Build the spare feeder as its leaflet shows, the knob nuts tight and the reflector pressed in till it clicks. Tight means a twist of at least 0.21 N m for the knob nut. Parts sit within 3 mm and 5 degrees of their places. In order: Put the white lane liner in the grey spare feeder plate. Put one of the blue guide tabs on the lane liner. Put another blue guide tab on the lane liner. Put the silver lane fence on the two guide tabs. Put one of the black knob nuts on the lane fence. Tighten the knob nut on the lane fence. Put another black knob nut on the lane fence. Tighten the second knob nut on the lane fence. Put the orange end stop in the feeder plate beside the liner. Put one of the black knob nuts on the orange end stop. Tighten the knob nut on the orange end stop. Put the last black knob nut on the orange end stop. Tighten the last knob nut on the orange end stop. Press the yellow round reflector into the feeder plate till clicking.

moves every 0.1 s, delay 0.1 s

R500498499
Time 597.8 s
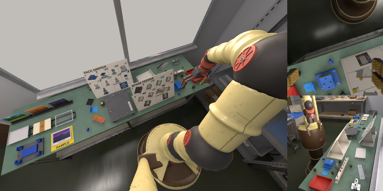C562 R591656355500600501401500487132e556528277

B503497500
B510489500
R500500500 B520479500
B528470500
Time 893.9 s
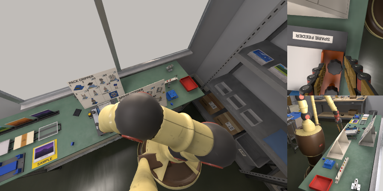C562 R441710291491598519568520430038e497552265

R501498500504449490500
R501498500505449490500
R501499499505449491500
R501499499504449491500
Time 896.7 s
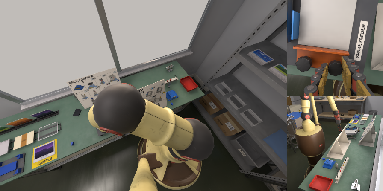C562 R441711292492598518593501538027e491549267

R501497498495553510500
R501497498496553510500
R501497498496553510500
R501497499495553510500
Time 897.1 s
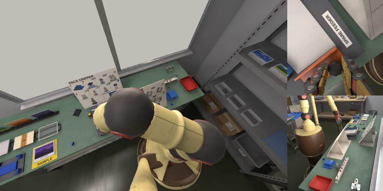C562 R441711292491598519591515462027e495552265

R501497499495553511500
R501497499495553511500
R501497499495553511500
R500496499495553511500
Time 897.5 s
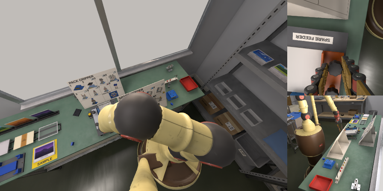C562 R441711292491598519535521409027e500555264

R500496499495553511500
R500496499495553511500
R500496499495553510500
R500496499496553511500
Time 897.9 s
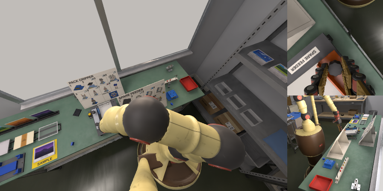C562 R441711292491598519458514410027e504557263

R500497500496553511500
R501497500496553511500
R501497500496553511500
R501497500496553510500
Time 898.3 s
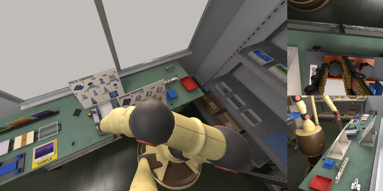C562 R441711292492598519406499466027e508560263

R501497500496553510500
R501497500496553510500
R502497500496554510500
R502497499496549509500
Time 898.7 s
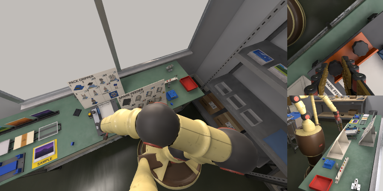C562 R441711292492598519410485542027e511563262

R502497499497541508500
R502497499498528505500
R502497499499513502500
hold
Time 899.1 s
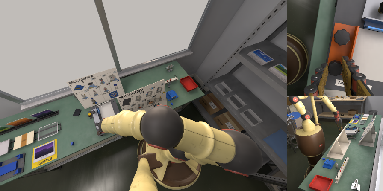C562 R441711292492598519445480581027e513565261

hold
R502497500500500500515
R502497500500500500511
hold
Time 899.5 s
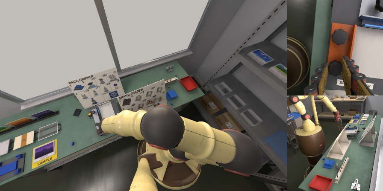C562 R441711292492598519446480582028e514565261

hold
R501499499
hold
R501499499501499499500
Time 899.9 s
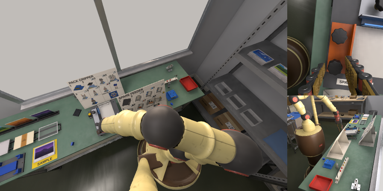C562 R441711292492598519446480581038e513565261

R501498499501493498500
R501497498501483497500
R501497499503469495500
R502498499504456492500
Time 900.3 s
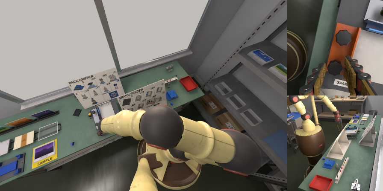C562 R441710292492598519426481565038e512563261

R501498499504450490500
R500498500504449490500
R501498500505449490500
R502498499505449490500
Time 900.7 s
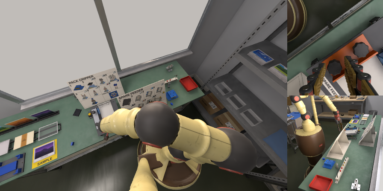C562 R441710292492598519400493497038e509560262

R501498498504449490500
R501499499504448490500
R501499500505448490500
R501498500505449491500
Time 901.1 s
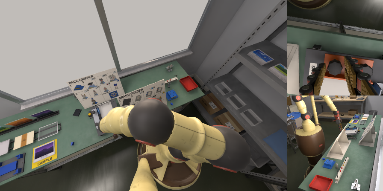C562 R441710292491598519430508429038e505557263

R502497499504449490500
R502498500504449490500
R501498500505449490500
R501499500505449490500
